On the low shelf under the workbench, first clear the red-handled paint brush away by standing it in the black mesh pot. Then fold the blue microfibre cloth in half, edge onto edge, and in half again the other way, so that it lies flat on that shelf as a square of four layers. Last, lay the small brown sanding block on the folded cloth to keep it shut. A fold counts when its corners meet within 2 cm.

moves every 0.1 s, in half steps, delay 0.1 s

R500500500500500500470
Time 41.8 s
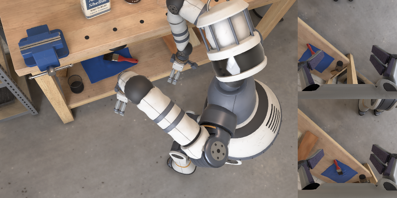C568 R559838421500600500461500408120e540716432 L494818371500600500461500408120e505703336

R501500492
R501502478 L498500498
R505506452502502500500 L495502493
R506512426502504502500 L491504489
R502526413509516509500 L490504484
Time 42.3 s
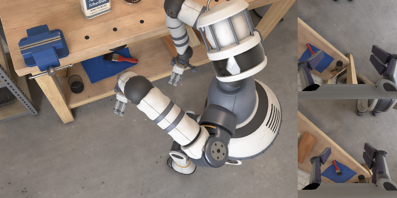C568 R559839415500600501460501408090e538718429 L494818371500600500461500408120e504703336

R495546417520532517500 L488504482
R486564429529548524500e481610415 L485506478
R472576438536560529500e505630448 L481508473
R453570445532562531500e523624483 L478508469
R434556449520556529500e522594485 L474508466
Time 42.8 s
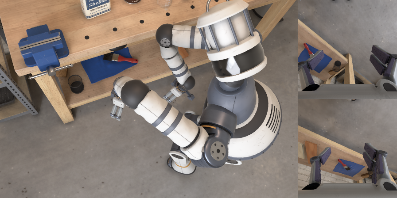C568 R555853397487596524430509429090e533739410 L490819365500600500461500408120e502704333

R417544446506548533500e519568480 L473510464
R403538442497542536500e522560487 L473510464
R395534441493540539500e524556485 L473508464
R395534443489540539500 L475510462
R393532439482538542500e527554478 L473510462
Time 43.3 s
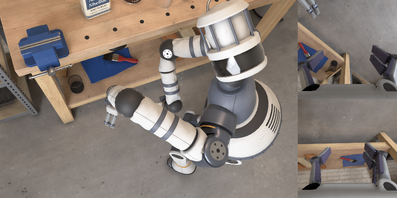C568 R537862385476590535409492459090e538758405 L484821358500600500461500408120e498705326

R393532441478536543500e533556478 L471510462
R398532448474536543500e534554472 L473510464
R400532452470538542500 L473510462
R415530472465548538500 L473510462
R434530497459558535500 L473510462
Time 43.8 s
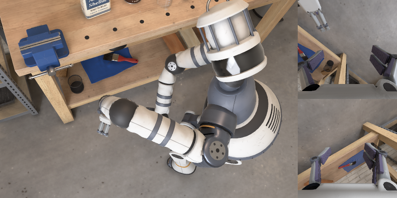C568 R510871369457585531411455500090e546771396 L477824347500600500461500408120e494708319

R452530524451570530500 L473510464
R466530542446578527500 L473508464
R473530553442584524500 L474508466
R474532557440588522500 L476508468
R476532557443590520500 L482508471
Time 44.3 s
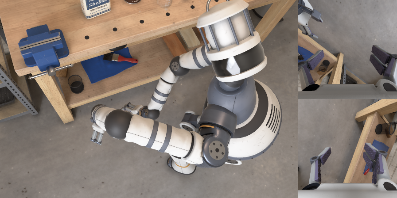C568 R501879376456587523445454570090e552778398 L470826339500600500461500408120e491710311

R476530557445590519500 L483506475
R478530556447586515500 L485506480
R478528554450582513500 L488504484
R482522544460566511500 L491502489
R488514531475546507500 L495502493
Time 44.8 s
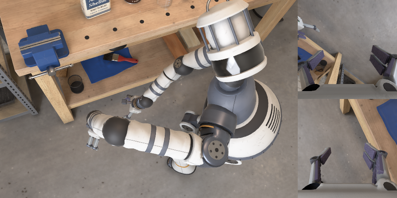C568 R496886388460590515515491598090e557783401 L466828333500600500461500408120e490713306

R493508519487524504500
R497504510495510503500
hold
hold
R498498502
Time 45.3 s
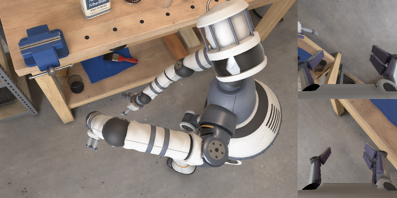C568 R494887391459590513531500595090e558784399 L466828333500600500461500408120e490713306

hold
R498498502e498502512 L500504500
Re497504520 L500506498
Re496506530 L500510498
Re495508534 L500512500
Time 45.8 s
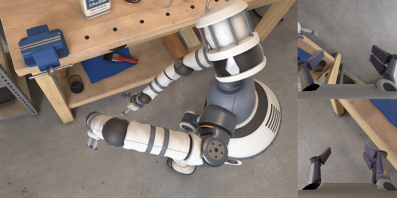C568 R494887391459590513531500595090e558784401 L466829333500600500461500408120e489714306

Re495510538 L500516500e497510510
Re493512539 L500518500e498512512
Re493514539 L502520500e496514512
R498498500e493516539 L502522500e497518510
Re493518539 L500524500e497520510
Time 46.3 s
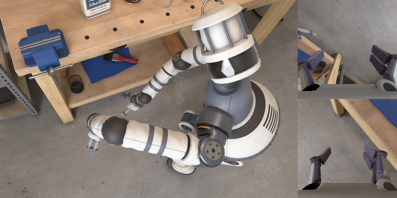C568 R494887391459590513531500595090e557787410 L466833333500600500461500408120e489716308

Re493518537 L500526500e497522510
Re493520537 L500528500e497524510
Re493522535 L500530500e495528507
Re493524535 L500534500e495530507
Re493524533 L500536500e497532510
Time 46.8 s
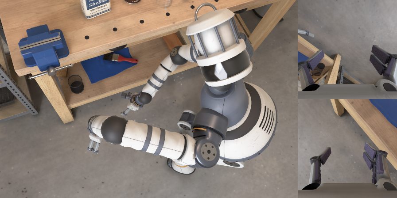C568 R494887391459590513530500595090e555791419 L466840332500600500461500408120e488722310

Re494526531 L500538500e497536510
Re494526529 L498536502e497534510
Re494526529 L500540500e497538508
Re494528527 L500544500e495540509
Re494528527 L500544500e495542509
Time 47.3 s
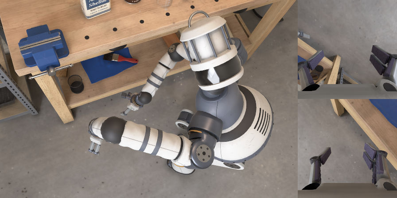C568 R494887391459590513530500595090e554798427 L466850332500600500461500408120e487730312

Re492528525 L498546500e495542509
Re492528525 L498546500e495544509
Re493528523 L500548500e495544509
Re493530521 L500550502e494546511
Re491528521 L500550500e494546511
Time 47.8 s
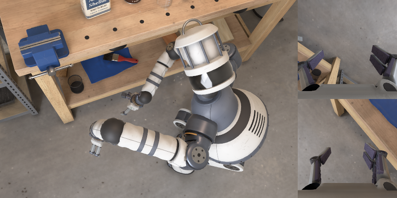C568 R494887391459590513530500595090e552805433 L466862332500600500461500408120e486741314

Re491530521 L500552500e492548511
Re491532521 L500552500e492548511
R500500500e489532519 L500552500e492548511
Re489532519 L500550500e492546511
Re488532516 L500550500e492546511
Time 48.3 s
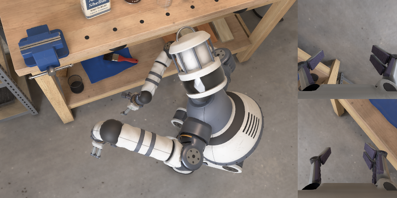C568 R494887391459590513530500595090e550812438 L466874332500600500461500408120e484752317

Re488534516 L500548500e492546511
Re486534516 L500546500e492542511
Re486536514 L500546500e492542511
Re484536514 L500546502e490544511
Re482536512 L500546500e490544511
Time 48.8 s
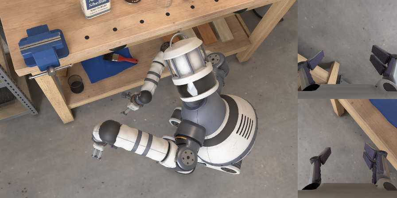C568 R494887391459590513530500595090e547821443 L466886333500600500461500408120e482763319

Re482538512 L498546500e490542511
Re482538512 L500546500e490544511
Re481538509 L500546500e490544511
Re479538509 L500544500e490540511
R500502498e479538507 L498542500e490540511
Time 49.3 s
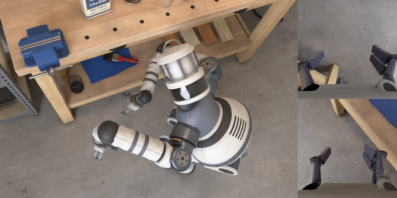C568 R494887391459590513530500595090e543830446 L466897333500600500461500408120e480773322

R500504498e477538507 L500542500e490540511
Re477536505 L500542500e492540511
R498502500e477536505 L500540500e493538509
Re477534503 L500538500e493536509
Re477532503 L500536500e493534507
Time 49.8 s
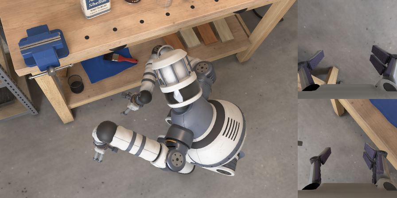C568 R494887391459590513530500595090e538839448 L466907333500600500461500408120e478783324

R500502500e480528501 L498534502e493534507
Re484524500 L498530502e495530507
Re486518500 L500528500e495528507
Re488514500 L500528500e495526505
Re490512501 L500526500e495524505
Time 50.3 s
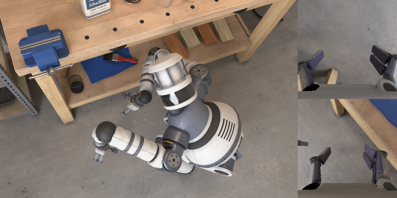C568 R494887391459590513530500595090e534845448 L466915333500600500461500408120e477790326

R500502500e492510499 L500522500e495522505
Re494510499 L500520500e497518504
L500518500
Re496506499 L500516500e497514504
L500512500
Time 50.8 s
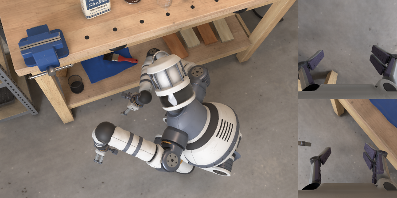C568 R494887391459590513531500595090e532847448 L466920333500600500461500408120e475796327

Re498504500 L500508500e500508502
L500506500
hold
hold
hold
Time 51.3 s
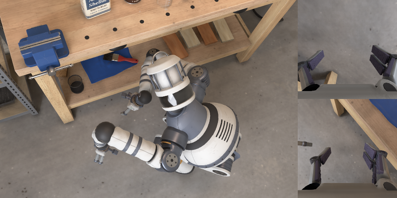C568 R494887391459590513531500595090e531848448 L466922333500600500461500408120e475798328

R494502513498500498500e504486515
R488504529499502496500e506464529
R478506556499506494500e517446549
R471508579497508492500e536454558
R462510600495510489500
R459512607493510489500
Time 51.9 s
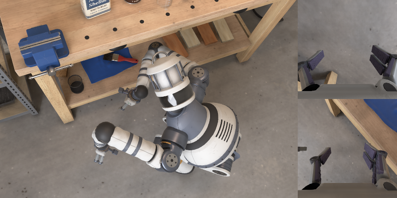C568 R491889400463592514533500594090e535840456 L466922333500600500461500408120e475798328

R458512611495510489500
R458512613495510489500
R458512613495510489500
R458512613495510489500
R458510613497510490500
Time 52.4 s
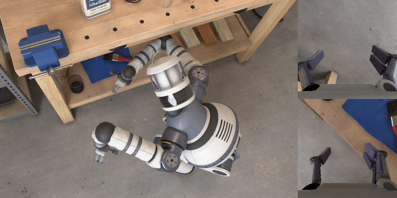C568 R482891424473595512540500591090e546836466 L466922333500600500461500408120e475798328

R458510611497510490500
R458512611497510492500
R458512611497510492500
R461512604499510492500
R465510592499510492500
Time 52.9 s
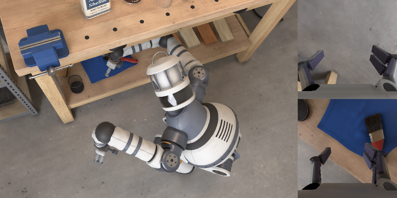C568 R471895455484598509549500587090e545834466 L466922333500600500461500408120e475798328

R475508567499506494500
R482504542501504496500
R491502519
hold
R498500500
